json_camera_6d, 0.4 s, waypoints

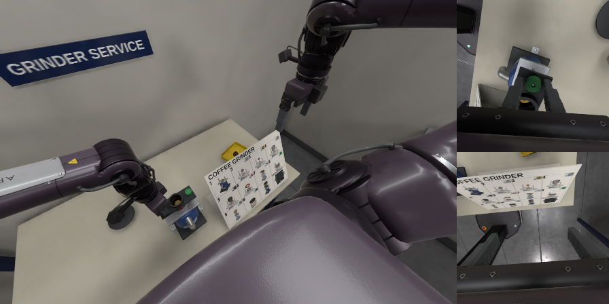R 192 -99 455, 0 64 77, 79 -48 39, 110. L -233 195 529, 0 64 77, -80 -46 38, 32. Base. Camera 752, 0 -64 -77
{"right": {"position": [0.192, -0.099, 0.455], "rotation": [-0.618, -0.606, 0.501, 0.786, -0.476, 0.394], "gripper": 0.110}, "left": {"position": [-0.233, 0.195, 0.529], "rotation": [-0.599, 0.614, -0.514, -0.800, -0.461, 0.383], "gripper": 0.032}, "base": [0.000, 0.000, 0.000]}

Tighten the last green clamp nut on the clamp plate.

{"right": {"position": [0.192, -0.100, 0.455], "rotation": [-0.618, -0.606, 0.501, 0.786, -0.476, 0.394], "gripper": 0.110}, "left": {"position": [-0.233, 0.198, 0.532], "rotation": [-0.005, 0.768, -0.641, -1.000, -0.004, 0.003], "gripper": 0.000}, "base": [0.000, 0.000, 0.000]}
